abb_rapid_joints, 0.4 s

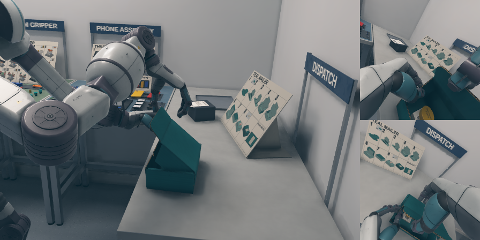R joints 83 21 -63 105 39 -100 69, 707 64 1072, -7 4 -100, 100 -4 -7, 66, tips 22 14 154, 30 100 154, 6 100 155. L joints 41 33 -51 118 154 83 -35, 710 119 953, 83 -34 -45, -38 -93 0, 0, tips 24 -49 153, 28 -67 154, 6 -65 154. Torso joints 515. Base. Camera 761 -1023 1447, -1 93 -36, 100 3 4
T_ROB_R: MoveAbsJ [83.0,21.0,-62.9,105.3,38.5,-100.0,69.3], vmax, fine, tool0;
T_ROB_R: g_MoveTo 65.6;
T_ROB_R: Set_thumb [22.1,14.0,153.7];
T_ROB_R: Set_index [29.7,99.7,154.4];
T_ROB_R: Set_middle [5.6,100.4,154.8];
T_ROB_L: MoveAbsJ [41.4,33.2,-50.8,118.4,153.9,83.3,-34.9], vmax, fine, tool0;
T_ROB_L: g_MoveTo 0.0;
T_ROB_L: Set_thumb [23.5,-48.7,152.7];
T_ROB_L: Set_index [27.9,-67.3,154.4];
T_ROB_L: Set_middle [6.4,-65.0,153.9];
Set_torso [515.0];
Set_base [0.0,0.0,0.0];

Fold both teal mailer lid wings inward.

T_ROB_R: MoveAbsJ [81.8,18.8,-65.1,101.5,37.9,-97.9,65.9], vmax, fine, tool0;
T_ROB_R: g_MoveTo 61.5;
T_ROB_R: Set_thumb [23.2,18.4,152.7];
T_ROB_R: Set_index [29.7,99.3,154.4];
T_ROB_R: Set_middle [5.6,100.7,154.7];
T_ROB_L: MoveAbsJ [41.4,33.4,-50.8,118.5,154.4,83.0,-35.0], vmax, fine, tool0;
T_ROB_L: Set_thumb [24.2,-73.7,141.7];
T_ROB_L: Set_index [28.7,-50.6,147.1];
T_ROB_L: Set_middle [6.7,-58.8,150.9];
Set_base [0.0,-0.1,0.0];
